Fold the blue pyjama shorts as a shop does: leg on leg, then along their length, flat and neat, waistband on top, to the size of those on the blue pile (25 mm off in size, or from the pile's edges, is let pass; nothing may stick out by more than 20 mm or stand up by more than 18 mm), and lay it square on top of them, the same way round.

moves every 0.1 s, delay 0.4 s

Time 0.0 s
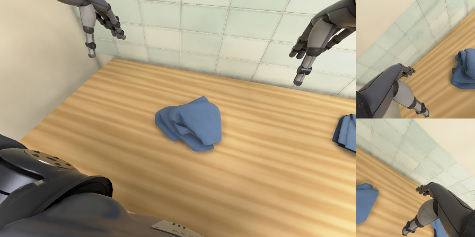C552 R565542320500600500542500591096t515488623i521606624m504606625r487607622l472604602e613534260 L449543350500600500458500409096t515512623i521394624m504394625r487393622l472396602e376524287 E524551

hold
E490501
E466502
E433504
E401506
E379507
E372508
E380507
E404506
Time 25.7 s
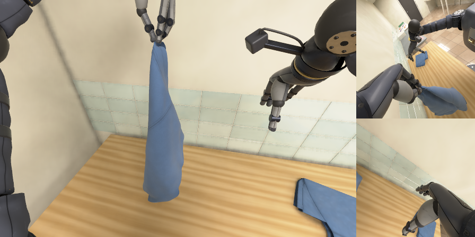C536 R556549322500600500533500594096t515488623i521606624m504606625r487607622l472604602e610541267 L486509344500600500404500527000t517464623i522450626m505454625r488453622l472451609e420504306 E519536

L498500499500506500500e507517515
hold
hold
hold
hold
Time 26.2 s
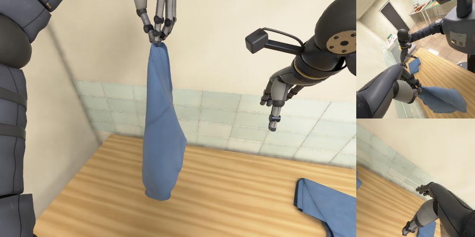C536 R556549322500600500533500594096t515488623i521606624m504606625r487607622l472604602e610541267 L485509342500600500412500548000t517464623i522450626m505455625r488453622l472451609e424508311 E519536

hold
R500499500 L501500499e500496498
R500497500 Le498494497
R500493499e500493500 Le496494499
R500489499e500489500 L500499499e493494501
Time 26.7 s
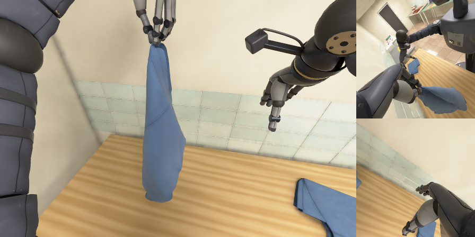C536 R556549322500600500533500594096t515488623i521606624m504606625r487607622l472604602e610541267 L485509342500600500413500549000t517464623i522450626m505455625r488453622l472451609e425510313 E519536

R500486499e500487500 Le491493502
R499485500e500485500 Le491492502
R499485500e500485500 Le491492502
R500486500e500486500 Le492492502
R500488499e500488500 Le493493501
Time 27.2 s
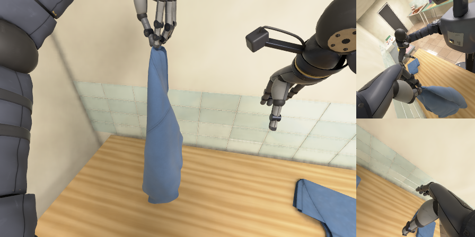C536 R556548322500600500533500594096t515488623i521606624m504606625r487607622l472604602e610541267 L486511342500600500413500549000t517464623i522450626m505455625r488453622l472451609e423510312 E519536

R501490499e500490500 L500498499e495495501
R501493499e500494500 Le498497502
Re500497500
hold
hold
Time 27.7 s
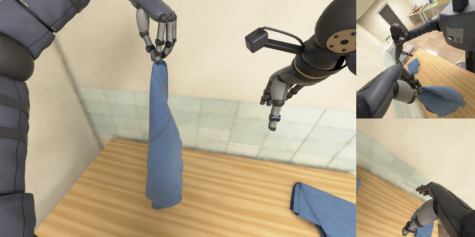C536 R556549322500600500533500594096t515488623i521606624m504606625r487607622l472604602e610541267 L485520342500600500413500549000t517464623i522450626m505455625r488453622l472451609e418514313 E519536

hold
hold
L499499497500506500500
L499499496500512500500
L500500496500514500500
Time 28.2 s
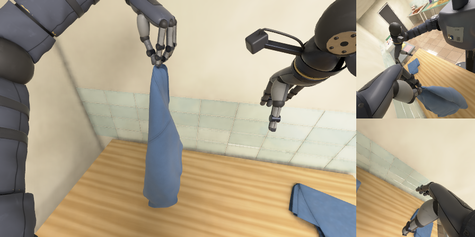C536 R556549322500600500533500594096t515488623i521606624m504606625r487607622l472604602e610541267 L485522342500600500413500549000t518464623i522450626m505455625r488453622l472451609e417515313 E519536

L500500496500514501500e509497500
L499500495500514501500e509493499
L499499495500514500500
L499499496500511500500
L499499497500507501500
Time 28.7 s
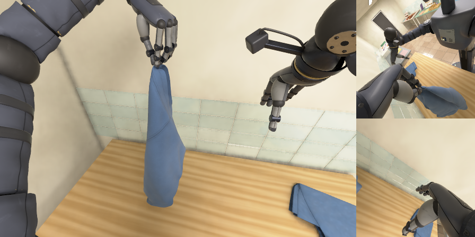C536 R556549322500600500533500594096t515488623i521606624m504606625r487607622l472604602e610541267 L485522341501600500421500561000t518464623i522450626m505455625r488453622l472451609e420516314 E519536

L499499498500504500500
hold
hold
hold
hold
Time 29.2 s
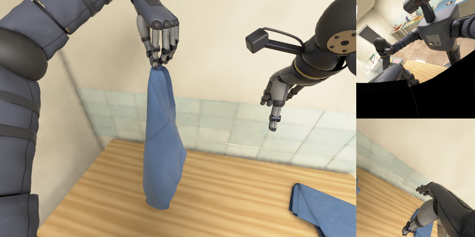C536 R556549322500600500533500594096t515488623i521606624m504606625r487607622l472604602e610541267 L485522339500600500436500577000t518464623i522450626m505455625r488453622l472451609e424514315 E519536

hold
hold
L501499499
hold
hold
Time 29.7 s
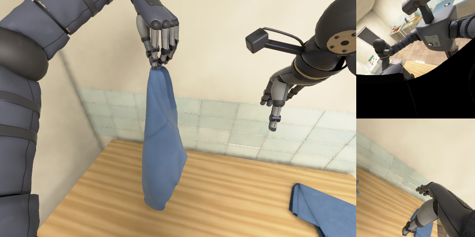C536 R556549322500600500533500594096t515488623i521606624m504606625r487607622l472604602e610541267 L484522339500600500437500578000t518464623i522450626m505455625r488453622l472451609e424514315 E519536

hold
hold
hold
hold
hold
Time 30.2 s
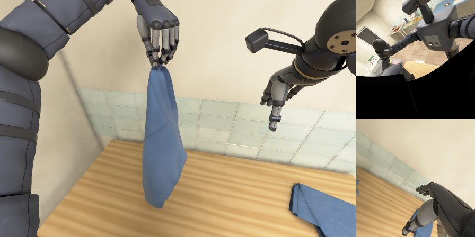C536 R556549322500600500533500594096t515488623i521606624m504606625r487607622l472604602e610541267 L485522338500600500437500578000t518464623i522450626m505455625r488453622l472451609e424514315 E519536

hold
hold
hold
hold
hold
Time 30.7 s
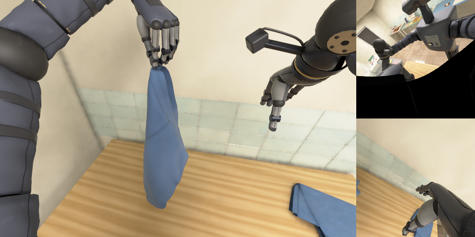C536 R556549322500600500533500594096t515488623i521606624m504606625r487607622l472604602e610541267 L485522338500600500437500578000t518464623i522450626m505455625r488453622l472451609e424514315 E519536

hold
hold
hold
hold
hold
